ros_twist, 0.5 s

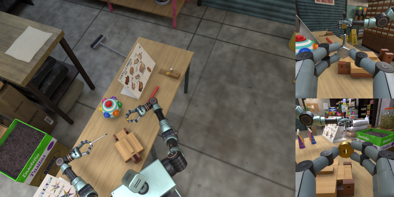R 587 -165 231, 0 100 0, 100 0 0, 18, tips 0 -18 145, 12 18 146, -12 17 146. L 586 181 232, -1 -100 0, -100 1 0, 14, tips 0 15 144, 12 -16 146, -12 -15 146. Base. Camera -145 -68 1845, 43 -17 -88, -55 -83 -11

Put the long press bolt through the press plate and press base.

right_twist: {linear: {x: 0.000, y: -0.001, z: -0.087}, angular: {x: 0.00, y: 0.00, z: 0.00}}
right_gripper: {position: 0.004}
right_thumb: {thumb_x: 0.000, thumb_y: 0.000, thumb_z: 0.000}
right_index: {index_x: 0.000, index_y: 0.000, index_z: 0.000}
right_middle: {middle_x: 0.000, middle_y: 0.000, middle_z: 0.000}
left_twist: {linear: {x: 0.000, y: -0.001, z: -0.088}, angular: {x: 0.00, y: 0.00, z: 0.00}}
left_gripper: {position: 0.000}
left_thumb: {thumb_x: 0.000, thumb_y: 0.000, thumb_z: 0.000}
left_index: {index_x: 0.000, index_y: 0.000, index_z: 0.000}
left_middle: {middle_x: 0.000, middle_y: 0.000, middle_z: 0.000}
cmd_vel: {linear: {x: 0.000, y: 0.000}, angular: {z: 0.000}}
